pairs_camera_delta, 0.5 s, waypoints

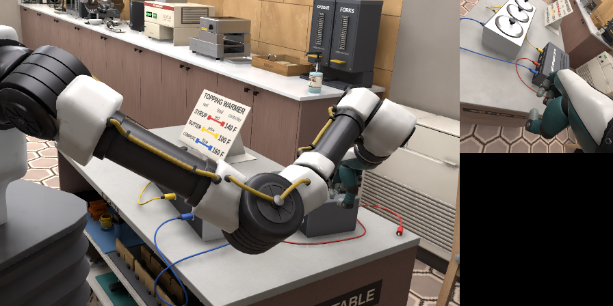R 215 103 1051, -11 94 31, -26 -33 91, 13, tips 18 27 106, 18 67 108, 6 43 75, -10 40 66, -21 39 60. Base. Camera 600, 5 -94 -33

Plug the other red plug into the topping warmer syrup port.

position x=+0 y=+0 z=+0 rotation rx=-0.3 ry=+0.3 rz=+0.6 grip=+1 thumb thumb_x=+0 thumb_y=+0 thumb_z=+0 middle middle_x=+0 middle_y=+0 middle_z=+0 ring ring_x=+0 ring_y=+0 ring_z=-1 little little_x=+0 little_y=+0 little_z=+0 | base forward=-9 left=-15 turn_left=+0.5
